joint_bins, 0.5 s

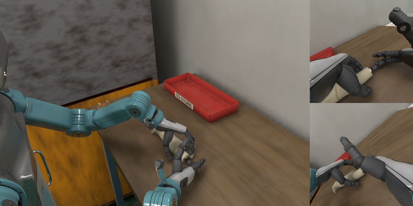R joints 31 33 -42 113 34 -34 105, 515 -19 925, 13 97 -18, 93 -18 -31, 65, tips 116 47 51, 27 143 97, 4 111 125. L joints 53 13 -43 97 29 -82 52, 563 18 900, -7 -34 -94, -100 7 4, 58, tips 15 -10 124, 21 -83 125, 4 -83 125. Torso joints 268. Base. Camera 224 -611 1547, 33 78 -52, 89 -44 -9

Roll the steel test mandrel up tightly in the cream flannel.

128 119 126 127 119 123 131 176 129 128 126 128 128 128 128 128 128 128 128 128 128 128 128 128 168 128 128 128 128 128 128 127 127 128 128 128 128 128
